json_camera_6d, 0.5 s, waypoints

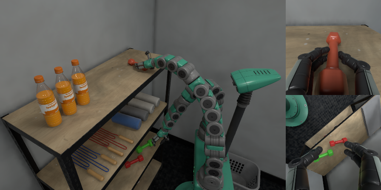R 121 396 1472, -33 83 45, -84 -4 -54, 55, tips 0 -37 145, 12 36 146, -12 36 146. L -30 -216 1280, -70 -3 72, 66 -42 62, 17, tips 0 18 145, 12 -17 146, -12 -15 146. Camera 2061, 0 -83 -56
{"right": {"position": [0.121, 0.396, 1.472], "rotation": [0.429, 0.552, -0.715, -0.842, -0.041, -0.537], "gripper": 0.055, "thumb": [0.000, -0.037, 0.145], "index": [0.012, 0.036, 0.146], "middle": [-0.012, 0.036, 0.146]}, "left": {"position": [-0.030, -0.216, 1.280], "rotation": [-0.284, -0.905, -0.318, 0.657, -0.425, 0.622], "gripper": 0.017, "thumb": [0.000, 0.018, 0.145], "index": [0.012, -0.017, 0.146], "middle": [-0.012, -0.015, 0.146]}}

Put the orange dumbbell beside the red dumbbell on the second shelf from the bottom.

{"right": {"position": [0.121, 0.396, 1.472], "rotation": [0.429, 0.552, -0.715, -0.843, -0.041, -0.537], "gripper": 0.056, "thumb": [0.000, -0.037, 0.145], "index": [0.012, 0.036, 0.146], "middle": [-0.012, 0.036, 0.146]}, "left": {"position": [0.093, -0.178, 1.143], "rotation": [-0.338, -0.910, -0.241, 0.699, -0.414, 0.583], "gripper": 0.002, "thumb": [0.000, -0.009, 0.131], "index": [0.012, 0.004, 0.137], "middle": [-0.012, 0.005, 0.137]}}
